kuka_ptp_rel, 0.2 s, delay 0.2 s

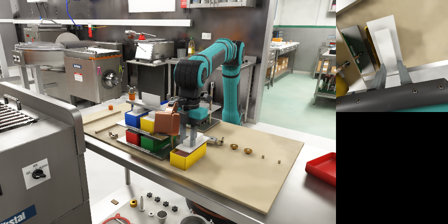R joints 6 20 75 0 84 12, 859 -80 99, 0 0 -100, 30 95 0, 27. Base. Camera 1561 107 465, -88 -32 -34, -35 94 1

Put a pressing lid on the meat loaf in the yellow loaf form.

PTP_REL {A1 0.05, A2 0.09, A3 0.86, A4 0.00, A5 -0.95, A6 -0.05}
GRIP(0.4)
